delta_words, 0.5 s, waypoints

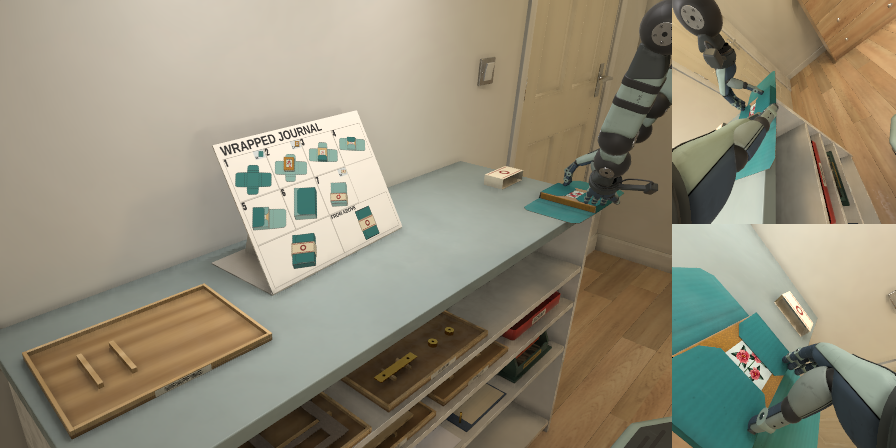R 684 504 1405, 0 100 1, -70 -1 72, 78, tips 13 -6 104, 18 85 105, 3 84 105, -11 85 102. L 626 508 1167, 2 100 -1, -33 0 -94, 26, tips 47 -87 62, 23 -120 81, 4 -131 84, -15 -122 82. Base. Camera 1397, 0 40 91, 100 0 0

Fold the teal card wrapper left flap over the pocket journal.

R right 1 down 2 tipnear 1 close 1t500500500i500500500m500498501r500500500 L right 15 down 26 near 27 tipnear 1 ccw 17 tipleft 2 close 1t500500500i500500500m500501500r500500500 B500500500
